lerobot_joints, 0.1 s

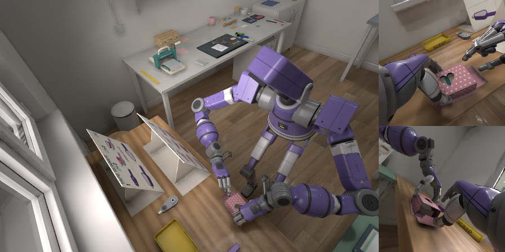R joints 63 56 -64 118 114 8 -62, 494 -37 57, 49 57 -66, 42 51 75, 33, tips 15 14 125, 15 80 125, 6 44 74, -10 41 66. L joints 84 46 -63 113 51 -59 49, 522 64 40, -8 -28 -96, -94 33 -2, 71, tips 15 -2 124, 21 -89 125, 4 -89 125, -13 -89 122. Torso joints 344. Base. Camera 896 188 1001, -47 -50 -73, -66 74 -9
{"right_j1.pos": 63.4, "right_j2.pos": 55.9, "right_j3.pos": -63.9, "right_j4.pos": 117.6, "right_j5.pos": 114.1, "right_j6.pos": 7.8, "right_j7.pos": -62.1, "right_grip.pos": 34, "right_thumb_x.pos": 15.4, "right_thumb_y.pos": 13.9, "right_thumb_z.pos": 124.9, "right_index_x.pos": 15.1, "right_index_y.pos": 80.1, "right_index_z.pos": 125.2, "right_middle_x.pos": 5.9, "right_middle_y.pos": 43.6, "right_middle_z.pos": 73.9, "right_ring_x.pos": -9.9, "right_ring_y.pos": 40.6, "right_ring_z.pos": 65.9, "left_j1.pos": 84.0, "left_j2.pos": 46.0, "left_j3.pos": -62.7, "left_j4.pos": 113.4, "left_j5.pos": 50.8, "left_j6.pos": -59.2, "left_j7.pos": 48.8, "left_grip.pos": 74, "left_thumb_x.pos": 15.2, "left_thumb_y.pos": -2.5, "left_thumb_z.pos": 124.1, "left_index_x.pos": 21.1, "left_index_y.pos": -88.7, "left_index_z.pos": 125.4, "left_middle_x.pos": 4.2, "left_middle_y.pos": -89.0, "left_middle_z.pos": 125.4, "left_ring_x.pos": -12.7, "left_ring_y.pos": -88.9, "left_ring_z.pos": 121.5, "t1.pos": 343.8, "forward.pos": 0.0, "left.pos": 0.0, "turn_left.pos": 0.0}

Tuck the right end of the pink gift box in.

{"right_j1.pos": 66.7, "right_j2.pos": 58.5, "right_j3.pos": -69.9, "right_j4.pos": 120.1, "right_j5.pos": 116.5, "right_j6.pos": 15.5, "right_j7.pos": -62.7, "right_grip.pos": 35, "right_thumb_x.pos": 14.8, "right_thumb_y.pos": 12.6, "right_thumb_z.pos": 124.8, "right_index_x.pos": 15.1, "right_index_y.pos": 80.5, "right_index_z.pos": 125.8, "right_middle_x.pos": 5.9, "right_middle_y.pos": 42.9, "right_middle_z.pos": 74.6, "right_ring_x.pos": -9.9, "right_ring_y.pos": 40.8, "right_ring_z.pos": 66.1, "left_j1.pos": 84.0, "left_j2.pos": 46.0, "left_j3.pos": -62.7, "left_j4.pos": 113.3, "left_j5.pos": 50.9, "left_j6.pos": -59.3, "left_j7.pos": 48.8, "left_grip.pos": 59, "left_thumb_x.pos": 16.1, "left_thumb_y.pos": -16.6, "left_thumb_z.pos": 124.1, "left_index_x.pos": 21.1, "left_index_y.pos": -81.2, "left_index_z.pos": 125.5, "left_middle_x.pos": 4.0, "left_middle_y.pos": -85.2, "left_middle_z.pos": 125.3, "left_ring_x.pos": -12.6, "left_ring_y.pos": -87.5, "left_ring_z.pos": 121.5, "t1.pos": 343.6, "forward.pos": 0.1, "left.pos": 0.1, "turn_left.pos": 0.0}
